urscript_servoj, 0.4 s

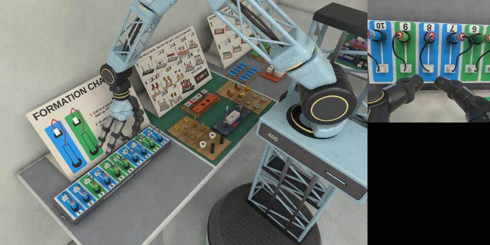R joints 54 46 -7 103 20 39 -81, 418 -521 90, 5 16 -98, 99 10 7, 17, tips 0 -21 176, 30 124 157, 0 19 178, -30 125 157. Torso joints 579. Base. Camera 779 184 915, -48 -52 -70, -74 67 1
servoj([0.9365, 0.8042, -0.1178, 1.8009, 0.3454, 0.6848, -1.4084])
rq_move(227)
set_thumb([0.000, -0.021, 0.176])
set_index([0.030, 0.124, 0.157])
set_middle([0.000, 0.019, 0.178])
set_ring([-0.030, 0.125, 0.157])
set_torso([0.579])
set_base([0.000, 0.000, 0.0000])

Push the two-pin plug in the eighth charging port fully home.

servoj([0.9355, 0.8133, -0.1146, 1.8008, 0.3474, 0.6748, -1.4081])
set_middle([0.000, 0.020, 0.178])
